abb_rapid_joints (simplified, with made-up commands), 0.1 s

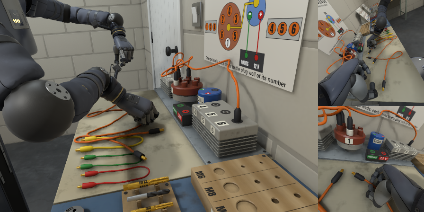R joints 39 33 -84 115 -1 -83 117, 450 -63 -1, 18 29 -94, 90 -44 4, 0, tips 19 37 106, 20 56 108, 6 45 66, -10 41 58, -21 40 53. L joints 63 76 -77 117 109 -55 -38, 392 243 142, -17 -6 -98, -35 94 0, 15, tips 17 -26 107, 17 -68 108, 7 -43 74, -10 -40 66, -22 -39 60. Torso joints 786. Base. Camera 372 -721 321, 18 91 -37, 98 -21 -6
T_ROB_R: MoveAbsJ [39.3,33.3,-84.3,114.9,-0.9,-83.2,117.0], v10, fine, tool0;
T_ROB_R: g_MoveTo 0.0;
T_ROB_R: Set_thumb [18.6,37.0,106.3];
T_ROB_R: Set_index [19.6,55.5,107.6];
T_ROB_R: Set_middle [6.3,44.8,65.8];
T_ROB_R: Set_ring [-10.0,41.3,58.2];
T_ROB_R: Set_little [-21.3,40.0,53.1];
T_ROB_L: MoveAbsJ [63.0,76.4,-77.5,116.7,108.7,-54.7,-37.8], v10, fine, tool0;
T_ROB_L: g_MoveTo 14.5;
T_ROB_L: Set_thumb [16.9,-26.2,106.5];
T_ROB_L: Set_index [17.0,-68.2,108.2];
T_ROB_L: Set_middle [6.6,-43.2,74.1];
T_ROB_L: Set_ring [-10.2,-40.1,66.5];
T_ROB_L: Set_little [-21.6,-38.9,59.8];
Set_torso [785.8];
Set_base [0.0,0.0,0.0];

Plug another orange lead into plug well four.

T_ROB_R: g_MoveTo 12.7;
T_ROB_R: Set_thumb [17.4,27.0,106.4];
T_ROB_R: Set_index [17.6,67.3,107.6];
T_ROB_R: Set_middle [6.4,43.5,73.6];
T_ROB_R: Set_ring [-10.1,39.5,62.6];
T_ROB_R: Set_little [-21.5,39.6,59.3];
T_ROB_L: MoveAbsJ [63.0,76.4,-77.5,116.8,108.7,-54.7,-37.7], v10, fine, tool0;
T_ROB_L: g_MoveTo 14.7;
T_ROB_L: Set_thumb [16.6,-26.0,106.6];
T_ROB_L: Set_index [17.0,-68.4,107.7];
T_ROB_L: Set_middle [6.6,-43.2,73.4];
T_ROB_L: Set_ring [-10.3,-40.1,66.4];
T_ROB_L: Set_little [-21.3,-38.8,59.9];
